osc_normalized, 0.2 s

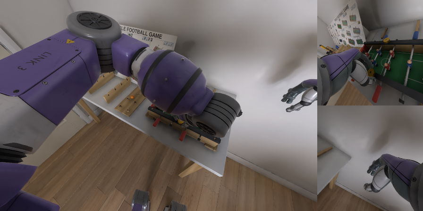R 541 -394 930, 0 0 -100, 96 -27 0, 34, tips 15 22 124, 23 72 126, 6 72 126, -10 40 66. L 414 -17 860, -1 -1 -100, -82 -57 1, 29, tips 14 -25 124, 24 -69 125, 6 -69 125, -10 -40 66. Base. Head 14 52. Camera 179 18 1236, 60 15 -78, 25 -97 0

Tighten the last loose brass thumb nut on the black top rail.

[0.000, 0.000, 0.000, 0.000, 0.000, 0.000, 0.28, 0.000, 0.000, 0.000, 0.000, 0.000, 0.000, 0.000, 0.000, 0.000, 0.000, 0.000, 0.000, 0.003, 0.000, 0.004, 0.004, -0.004, 0.183, 0.38, 0.000, 0.000, 0.000, 0.000, 0.000, 0.000, 0.000, 0.000, 0.000, 0.000, 0.000, 0.000, 0.000, 0.000, 0.000, 0.000, 0.000]
